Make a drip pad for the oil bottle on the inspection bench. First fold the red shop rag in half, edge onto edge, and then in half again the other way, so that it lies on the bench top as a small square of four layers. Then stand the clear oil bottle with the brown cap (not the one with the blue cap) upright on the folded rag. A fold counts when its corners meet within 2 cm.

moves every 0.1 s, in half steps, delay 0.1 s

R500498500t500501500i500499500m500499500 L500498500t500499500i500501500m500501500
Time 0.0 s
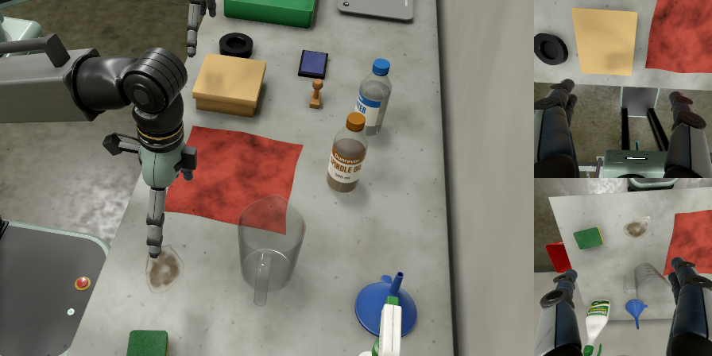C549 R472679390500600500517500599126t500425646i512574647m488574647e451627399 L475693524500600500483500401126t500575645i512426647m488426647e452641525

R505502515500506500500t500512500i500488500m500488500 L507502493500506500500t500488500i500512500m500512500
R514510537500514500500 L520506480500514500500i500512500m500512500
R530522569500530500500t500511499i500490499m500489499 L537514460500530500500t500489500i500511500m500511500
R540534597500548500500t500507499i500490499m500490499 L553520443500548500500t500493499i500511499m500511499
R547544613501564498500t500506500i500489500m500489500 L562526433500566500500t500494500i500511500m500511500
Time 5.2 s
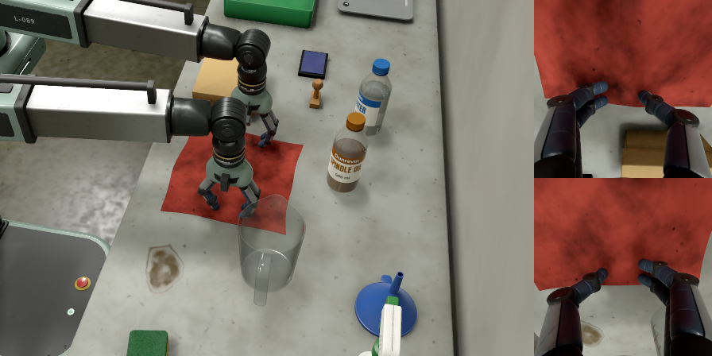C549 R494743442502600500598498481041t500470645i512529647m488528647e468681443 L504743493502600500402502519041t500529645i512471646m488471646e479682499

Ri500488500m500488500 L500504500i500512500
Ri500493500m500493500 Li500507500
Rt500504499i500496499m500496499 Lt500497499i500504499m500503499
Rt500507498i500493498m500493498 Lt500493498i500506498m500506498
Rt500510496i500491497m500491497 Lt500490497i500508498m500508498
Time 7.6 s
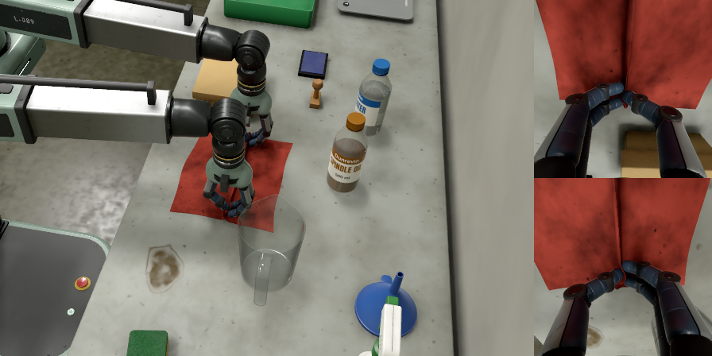C549 R494743442502600500598498481000t500493643i512507644m488506644e468682443 L504743493502600500402502519000t500507643i512493644m488493644e479682499

R504454498i500496499 L504454500
R507434497t500505498m500496499 L507434500
R512424496 L511424498
R518422495 L517422496i500505498
R522422495 L522424495
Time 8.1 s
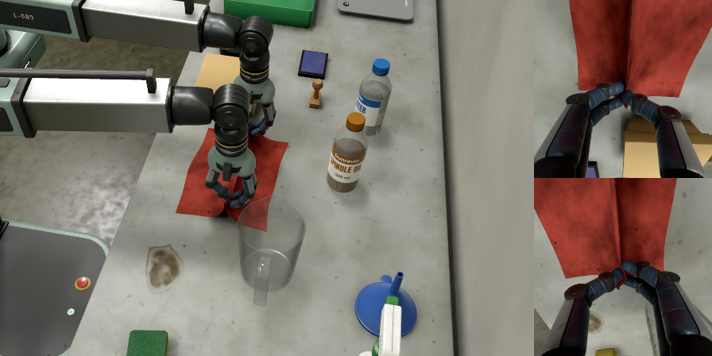C549 R496734441502600500598498481000t500493643i512507645m488506644e469675442 L506733493502600500402502519000t500507643i512493645m488493644e480675499

R526424493501500503500i500496499 L528424494501500503500
R530424493 L532426494
R533430493m500496499 L535430494
R530440493t500506498 L532440494
R525454494 L525454494
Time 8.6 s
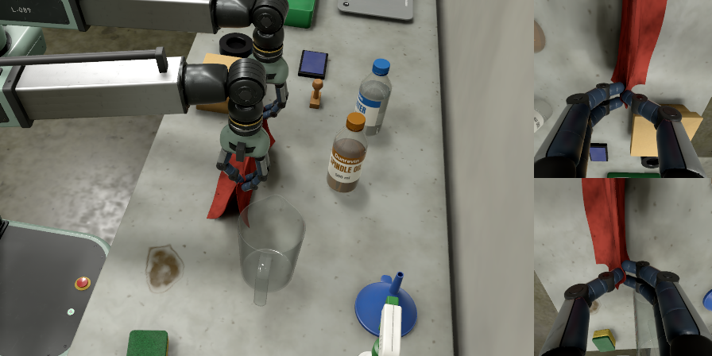C549 R501719440501600500598499481000t500493643i512506645m488506645e475662441 L512719492501600500402500519000t500507643i512493645m488493644e486662497

R517470496i500495498 L515472498
Rm500495498
Rt500506497 L503494499
hold
hold
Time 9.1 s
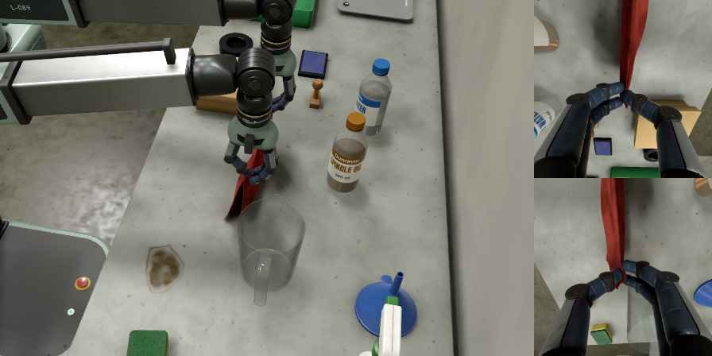C549 R504714440501600500598499481000t500493644i512507645m488506645e479657441 L514715491500600500402500519000t500507643i512493645m488493644e490657497

hold
hold
hold
hold
hold
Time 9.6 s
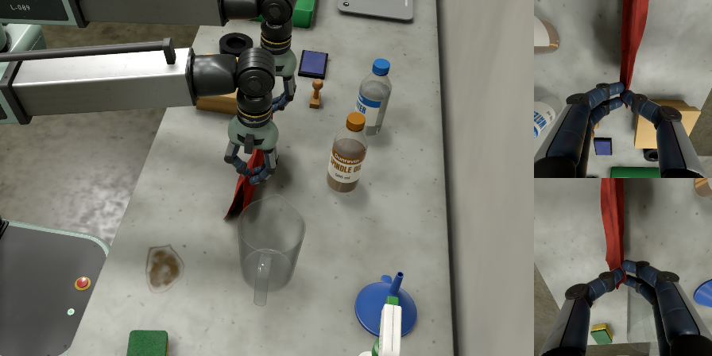C549 R504714440501600500598499481000t500493644i512507645m488506645e479657441 L514714491500600500402500519000t500507643i512493645m488493644e490657497

hold
hold
hold
hold
hold
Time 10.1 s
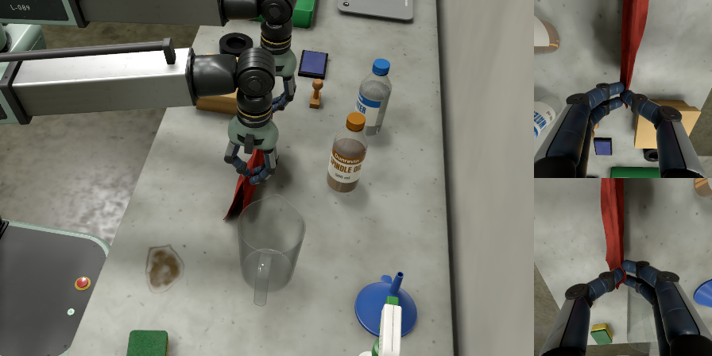C549 R504714440501600500598499481000t500493644i512507645m488506645e479657441 L514715491500600500402500519000t500507643i512493645m488493644e490657497

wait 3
R492508502 L492508502
R482520503 L483520504
R471536505 L472534506
R462546507 L464546508498502499500
R457552508 L456550510
R454554509 L453554510
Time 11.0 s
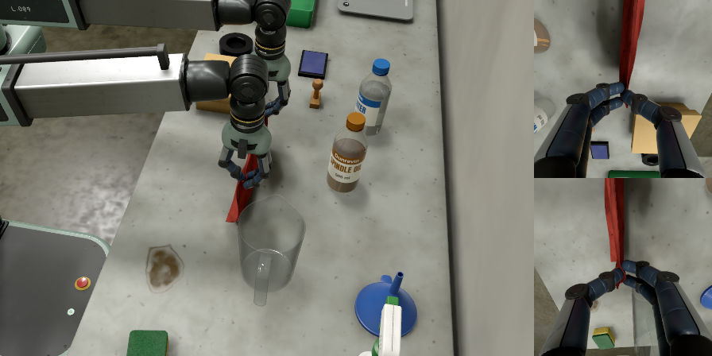C549 R501719440501600500598499481000t500493644i512507645m488506645e475661441 L511719492501600500402501519000t500507643i512493645m488493644e487662497

R451554509 L450554511
R449552510 L449552510
R449550510 L449550510
R446550511 L446548511
R443546511 L445546512
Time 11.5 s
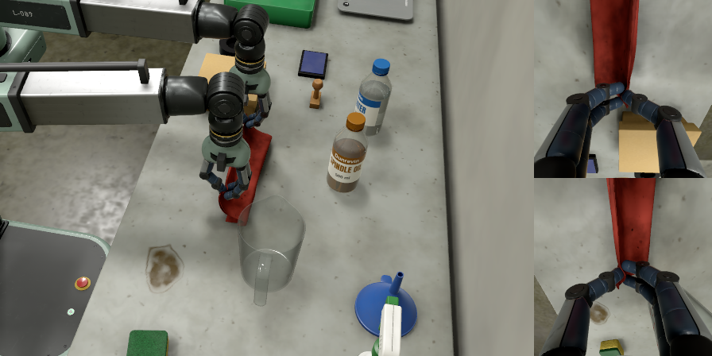C549 R491730442501600500598499481000t500493644i512507645m488506645e466671443 L501730494501600499402501520000t500507643i512493645m488493644e477671500

R441544510498502499500 L443544511
R440540512 L440540512
R440536512 L440536512
R446528511500500500500 L445528512
R457518508 L456518510
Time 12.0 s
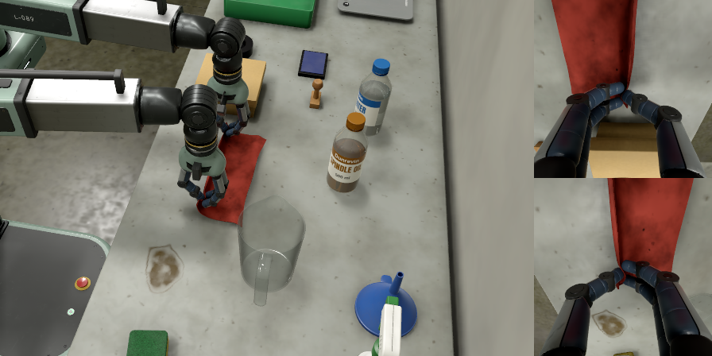C549 R480739444501600499598498480000t500493644i512507645m488506645e454678445 L490739496501600499402501520000t500507643i512493645m488493644e465679502

R473508504
L486504503
hold
hold
hold
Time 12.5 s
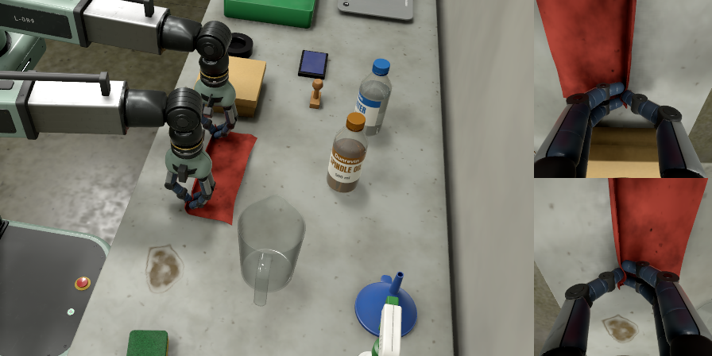C549 R474742446502600499598498480000t500493644i512507645m488506645e448681446 L484742497501600499402501520000t500507643i512493645m488493644e460681503

hold
Rt500501499i500500499m500500499 Lt500501500i500499500m500499500
Rt500491501i500509501m500509501 Lt500509502i500491501m500491502
Rt500485502i500515502m500515502 Lt500515503i500485502m500486502
Rt500485502i500514502m500515502 L500498500t500514503m500487502
Rt500491501 Lt500509501
Ri500504500m500504500
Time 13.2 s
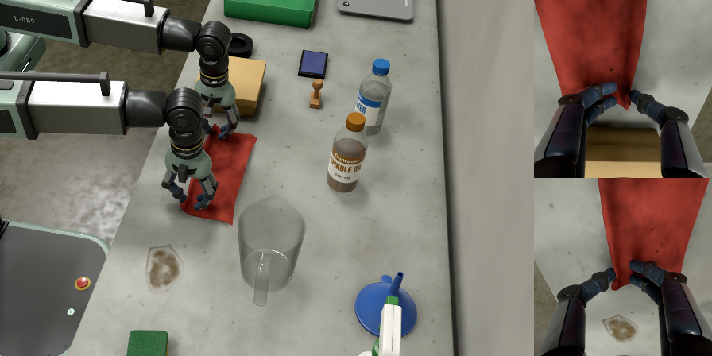C549 R474742445501600499598499480021t500481645i512518647m488518646e448681446 L484742497501600499402501520020t500519645i512482646m488482646e460681503

hold
R497498501 L497498501
R489494502 L489492502
R478486505 L479484503
R470468507 L471468505
R468448506 L471450505t500506500i500494500m500494500
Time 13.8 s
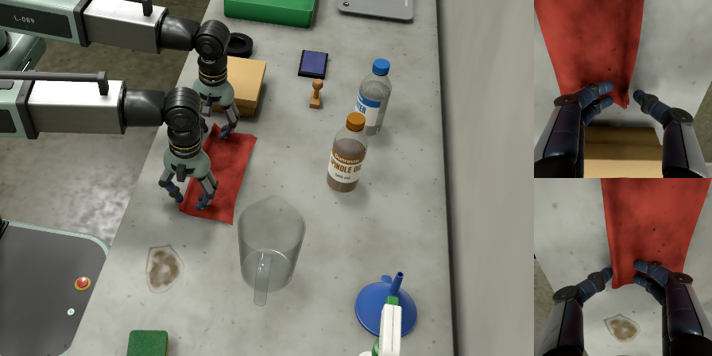C549 R473741446501600499598499480028t500477646i512522647m488522647e447680446 L483741497501600499402501520027t500523645i512479647m488479647e458680504

R476426501 L479428503500506500500t500509500i500490500m500490500
R483414494 L487416499500516500500
R484412480 L496420488500538500500i500495500
R482420469 L499432476500560500500
R476430459 L502448463500576500500
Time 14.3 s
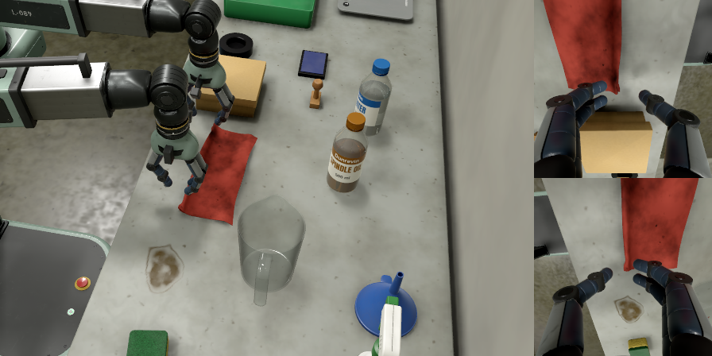C549 R468728445502600499598498480028t500477646i512522647m488522647e442669446 L479728498501600499404501528045t500531645i512470647m488469647e454670504

R474440455 L503460454500582500500
R473446452 L503468447500584500500
R473450450 L502472444500584500500
R469452447 L502476442500586500500
R467454444 L503480440500586500500
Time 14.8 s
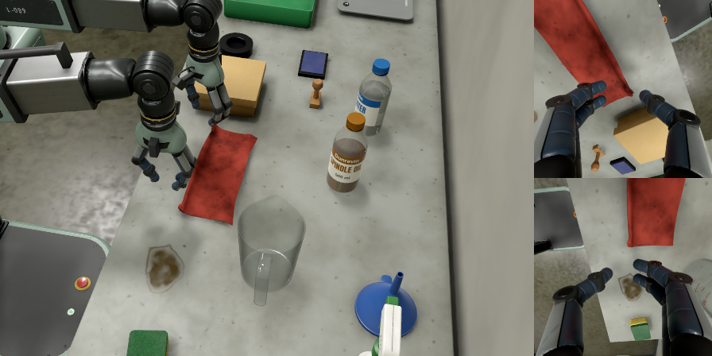C549 R463716437502600500598498480028t500477646i512522647m488522647e438659439 L480720489501600499432501574046t500532645i512469647m488469647e456663497

R463456439 L505484437500586500500
R462456433 L506486435500586500500
R455456422 L505490432500586500500
R452456415 L504492434500582500500
R453462421 L502496442500568500500
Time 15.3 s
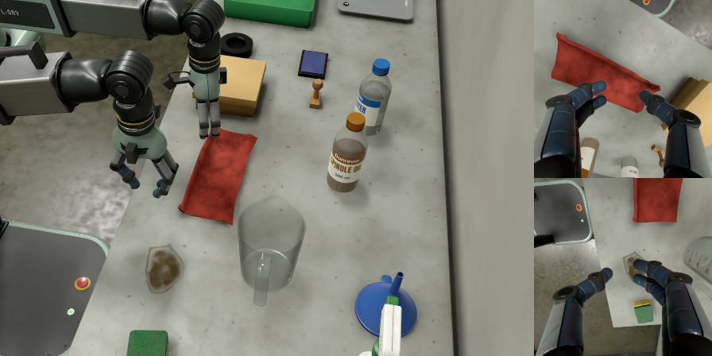C549 R456707424502600500598498480028t500477646i512522647m488522647e432652429 L481717476500600499485501599046t500532645i512469647m488469647e458660486

R460470432 L501498458498550499500
R473482457 L500500474498530499500
hold
hold
hold
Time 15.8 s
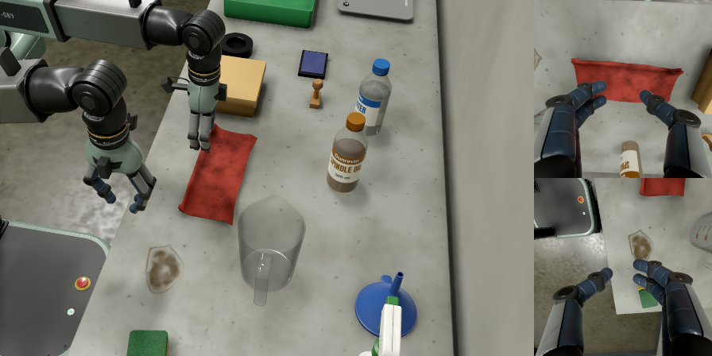C549 R449702412502600500598498480028t500477646i512522647m488522647e426648419 L481717468500600499519501598046t500532645i512469647m488469647e459660479

hold
R513504520502500501500t500498500i500502500m500502500 L501502517500488500500t500495500i500505500m500505500
R528512542 L504504535500472500500
R543520563m500502500 L505508555500450500500t500495500i500506500m500505500
R550526574 L506508565500434500500t500499500i500502500m500502500
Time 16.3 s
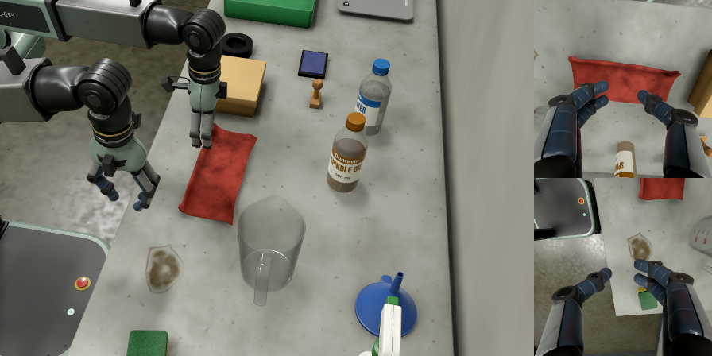C549 R451702414501600500598499480030t500476646i512523647m488523647e427649420 L481717470500600499515501599039t500529645i512472647m488472647e459660481

R549530576 L504510564500422500500t500495499i500504499m500504499
R545530571 L505510560500416500500t500498499i500502499m500502499
R540530564 L503512552500414500500t500494499i500505499m500505499
R537532557 L502512549502414501500t500499500i500501500m500501500
R535532553 L503512544502414501500t500497500i500503500m500503500
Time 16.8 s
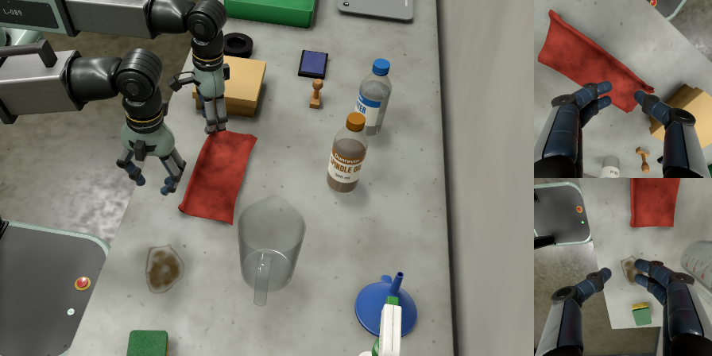C549 R461709429501600500598499480032t500475646i512524647m488524647e436653431 L482720483501600499459502591028t500523644i512478646m488477646e458662491

R533534549 L504512543500414500500t500503501i500498501m500499501
R529538547 L503514540500414500500
R529540544 L501516539500414500500
R529548544500498500500 L501518539500414500500m500499500
R529554544 L502520537500418500500
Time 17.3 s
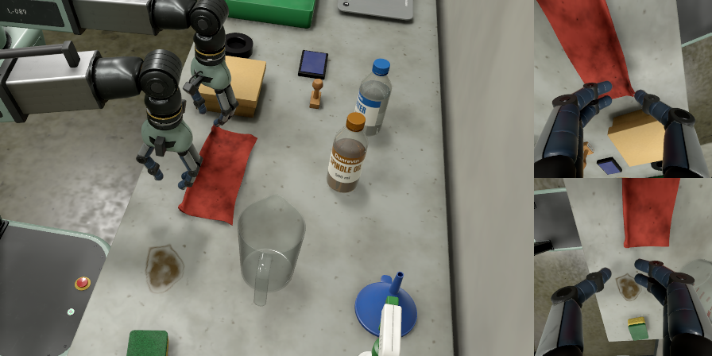C549 R467716439501600500598499480032t500475646i512524647m488524647e442659439 L483723491501600499415501552031t500525645i512477647m488477647e458665498

R526558541 L503522533500436500500
R522554533 L502522527500460500500
R512538522 L501514517
L499506509
hold
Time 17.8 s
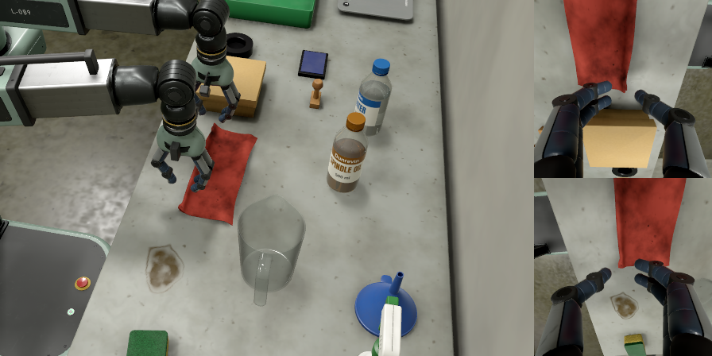C549 R472727445501600500598499481032t500475646i512524647m488524647e446668445 L483727496501600500402501520032t500525645i512477647m488476647e458668503

hold
hold
R501516498 L500516500
R501532498 L500534500
R499552497 L500552500
R498562499 L500562500
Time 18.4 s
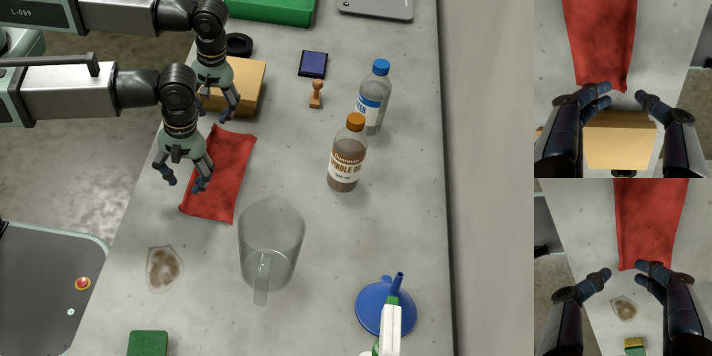C549 R472729446501600500598499481032t500475646i512524647m488524647e446670446 L483729497501600500402501520032t500525645i512477647m488476647e458670503

R498564499 L500562500
R500556500501502498500 L500558500
R500542500 L500542500
R498528499 L498528499
hold
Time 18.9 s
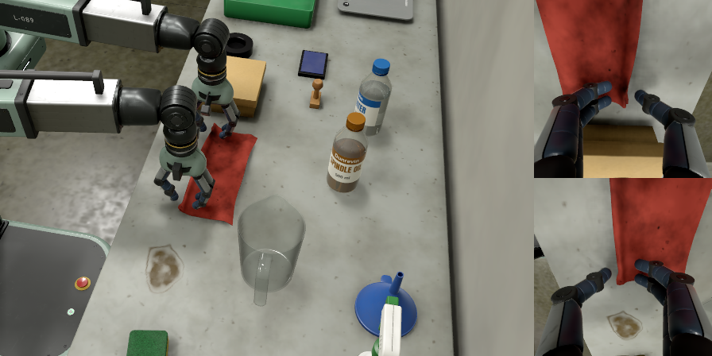C549 R472741445501600500598499480032t500475646i512524647m488524647e446680445 L483741497501600500402501520032t500525645i512477647m488476647e458680503

hold
hold
Rt500505500i500495500m500494500 L499500502t500494500i500505500m500506500
Rm500490500 Lt500490500m500510500
Rt500505500i500495500m500495500 Lt500495500i500505500m500505500
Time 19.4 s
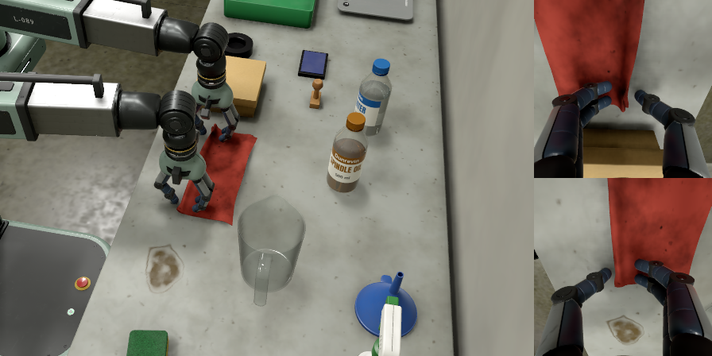C549 R472743445502600500598499480030t500476646i512523647m488523646e446681445 L483742497501600500402501520030t500524645i512477647m488477646e458681503

Rt500505500i500495500m500495500 L500500500t500495500i500505500m500505500
Rt500505500i500495500m500497500 Lt500499500i500501500m500501500
Rt500503499i500498499 Lt500495498i500503499m500504499
Rt500506498i500495499m500494499 Lt500491497i500506498m500507498
Rt500510496i500492497m500492497 Lt500489496i500508497m500508497
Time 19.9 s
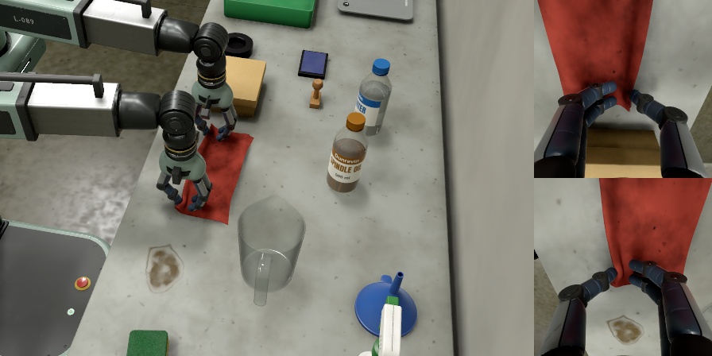C549 R472743445502600500598499480015t500484645i512516647m488515646e446681445 L483742497501600500402501520015t500516645i512483646m488484646e458681503

Lm500506498
Rm500495498 Li500504499m500504499
Rt500504499i500497499m500496499 Lt500498500
Lt500498500i500503500m500503500
Rt500504499i500497500m500495499 Lt500497499
Lt500496499i500503499m500504499
Rt500505498i500497499 Li500503499
Rt500506498i500496499m500494498 Lm500504499
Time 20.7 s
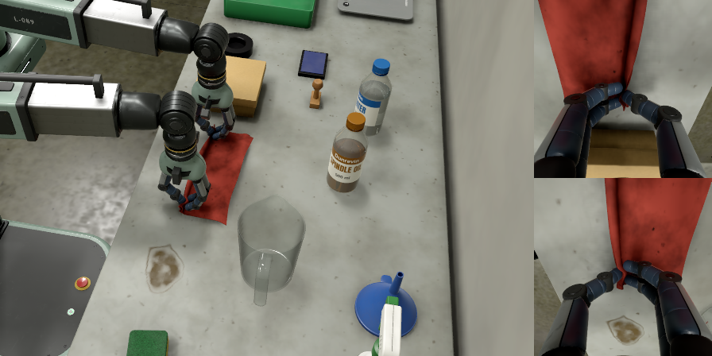C549 R472743445501600501598499480000t500491643i512508645m488509645e446681445 L483743497501600500402501520000t500506643i512491644m488492645e458681503

Lt500495498i500504499
Lm500505499
hold
R499496502m500493498 L499496502
R496484502 L494486501i500504499m500505498
R492468502t500506498i500496499 L492470502t500494498
R489448502 L489448502
R487430501t500507497 L487430501i500504498
R490420501497498501500i500495498m500493497 L490418501i500505498m500506498
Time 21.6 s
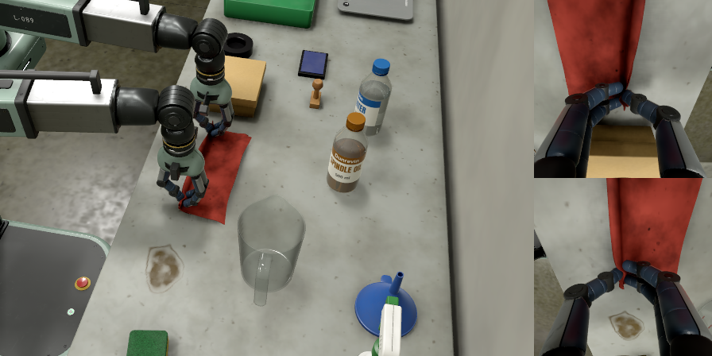C549 R471739446501600501598499480000t500492644i512507645m488509646e445678446 L482739497501600500402501520000t500506643i512492645m488492645e457678503

R494414501 L494414501
R499412502 L500412500
R503412499 L503412499t500494497
R507412500 L508412498
R509414496 L509416496
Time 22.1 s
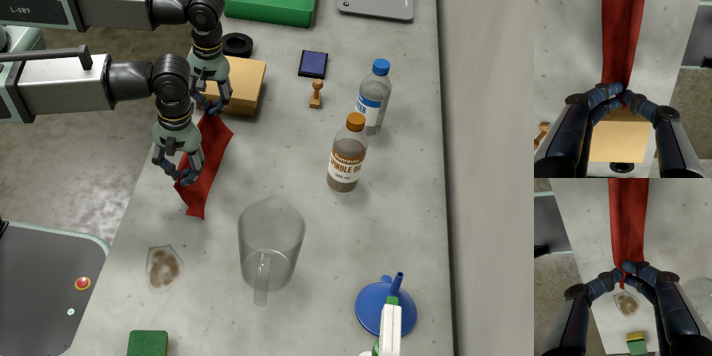C549 R470722446501600499598499481000t500492644i512506645m488509646e444665446 L481722497501600500402501520000t500506643i512492645m488493646e457665503

R511428498 L511428498
R508444498 L508444498
R506466499 L506464499
hold
hold
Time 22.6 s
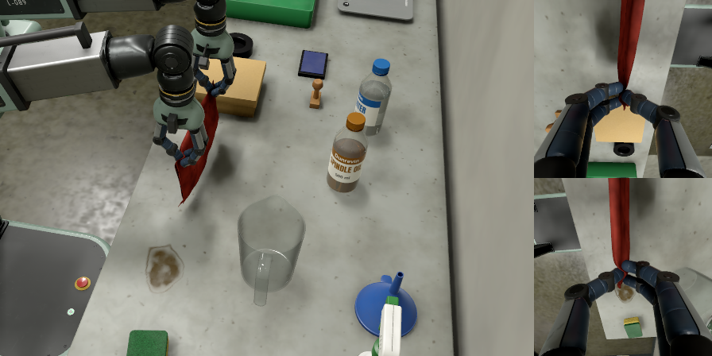C549 R471709446501600499598499481000t500493643i512506645m488506645e446654446 L483709497501600500402501520000t500506643i512492645m488493646e459654503

R500496500
hold
hold
hold
hold
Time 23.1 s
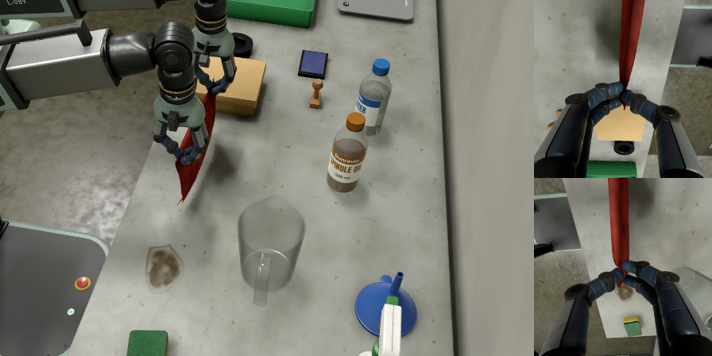C549 R472708446501600499598499481000t500493643i512506645m488506645e447653446 L483708497501600500402501520000t500506643i512492645m488493646e459653503

hold
hold
hold
hold
hold
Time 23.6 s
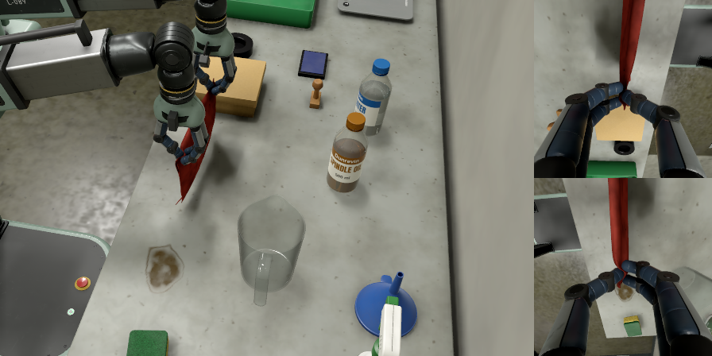C549 R472708446501600499598499481000t500493643i512506645m488506645e447653446 L483708497501600500402501520000t500506643i512492645m488493646e459653503

hold
hold
hold
hold
hold
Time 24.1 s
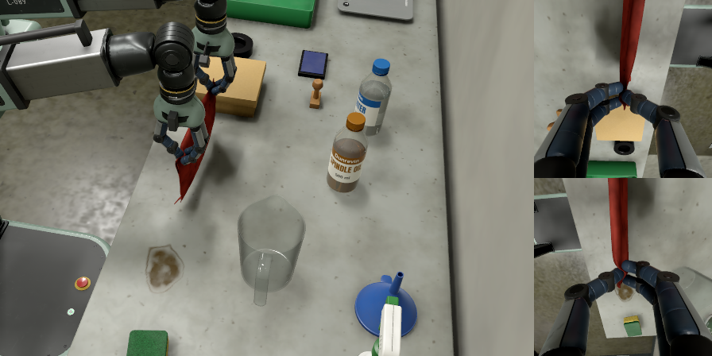C549 R472708446501600499598499481000t500493643i512506645m488506645e447653446 L483708497501600500402501520000t500506643i512492645m488493646e459653503

R511498498 L510498499501498498500
R524498496499500497500 L525498497
R548500492499500494500 L549500493500500496500
R569500489498500492500 L569500492498500492500
R583502489499500487500 L582502491498500489500
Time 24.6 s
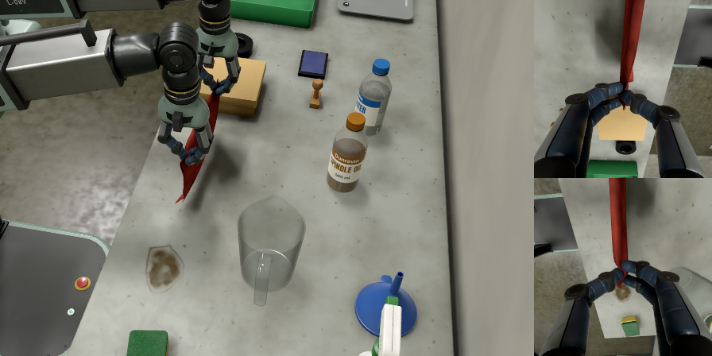C549 R475708445502600499598498481000t500493643i512506645m488506645e449653446 L486708496502600500402502519000t500506643i512492645m488493646e462653502

R589502488498500485500 L586502491497500486500
R589504488496500483500 L589504490496500483500
R589506488497500482500 L589506490497500482500
R589508488497500482500 L589508490496500481500
R589510488496500481500 L590510489497500479500
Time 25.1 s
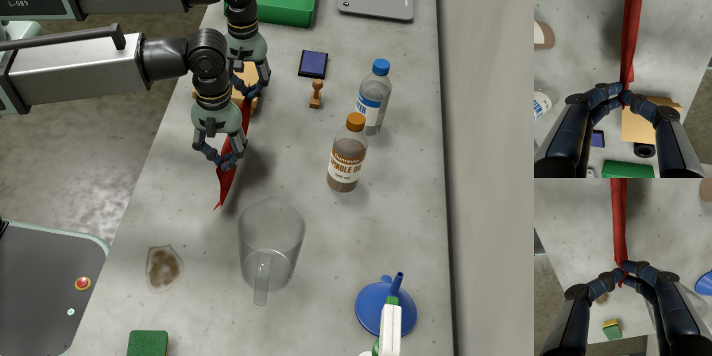C549 R492709443511599498598488481000t500493643i512507645m488506645e461654445 L504709494511599498402511519000t500506643i512492645m488493646e473654501

R589512488496500481500 L587512489496500481500
R583514489497500482500 L585514490497500482500
R567512491499500487500 L569514492
R548510492499500490500 L548510495498500492500
R527504496 L525504497499500494500
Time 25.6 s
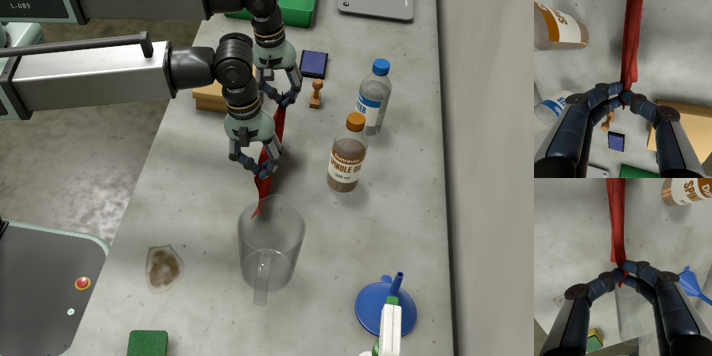C549 R510712440523597496595477481000t500493643i512507645m488506645e471657444 L521712492523597496404523519000t500506643i512492645m488492646e483657500

hold
hold
L500498500
hold
hold
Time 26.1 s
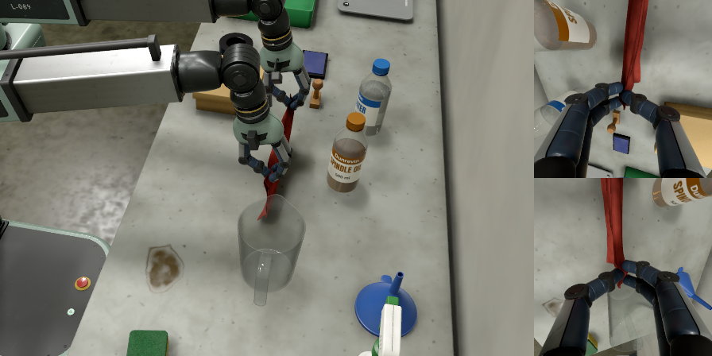C549 R513713440525597495595474481000t500493643i512507645m488506645e473658443 L525713492525597495405525518000t500506643i512492645m488492646e485658500

hold
hold
hold
hold
hold
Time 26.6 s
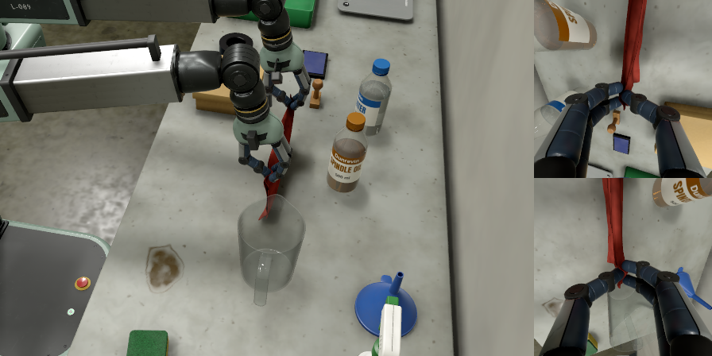C549 R513713440525597495595474481000t500493643i512507645m488506645e473658443 L525713492525597495405525518000t500506643i512492645m488492646e485658500

hold
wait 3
R490502501 L489502502
R479506503 L479506503
R465510506 L465512506
R454512509498500499500 L455514507499500497500
